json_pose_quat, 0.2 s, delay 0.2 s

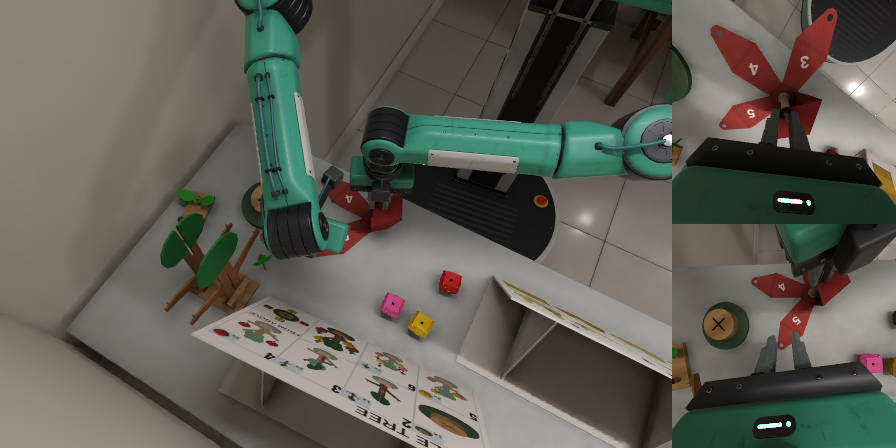R 570 -312 120, -50 -2 -87, -5 100 0, 22. L 461 -241 82, -1 3 -100, -29 96 3, 15. Base. Camera 918 -153 888, -42 -16 -89, -37 93 1
{"right": {"position": [0.570, -0.312, 0.120], "rotation": [0.257, 0.023, -0.966, 0.005], "gripper": 0.022}, "left": {"position": [0.461, -0.241, 0.082], "rotation": [0.003, 0.146, -0.989, -0.016], "gripper": 0.015}, "base": [0.000, 0.000, 0.000]}

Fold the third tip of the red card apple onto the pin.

{"right": {"position": [0.570, -0.311, 0.120]}, "left": {"position": [0.452, -0.211, 0.115], "rotation": [-0.010, 0.150, -0.986, 0.076]}}
